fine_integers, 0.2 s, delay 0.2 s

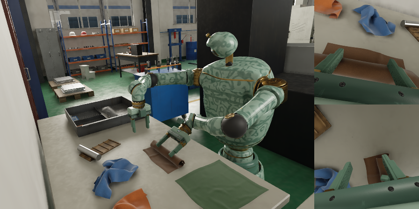R 590 -160 110, 0 0 -100, -100 0 0, 68. L 552 0 45, 89 -1 -45, -1 -100 1, 100. Base. Camera 1013 736 570, -48 -81 -32, -85 53 -7
59000,-15985,10994,22163,-22254,31,6797,55162,-43,4512,26655,-39,16440,10025,0,0,0

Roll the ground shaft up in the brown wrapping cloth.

59040,-15983,10959,22162,-22252,22,6797,57153,-84,3590,26726,-97,16365,10024,-13,3,0
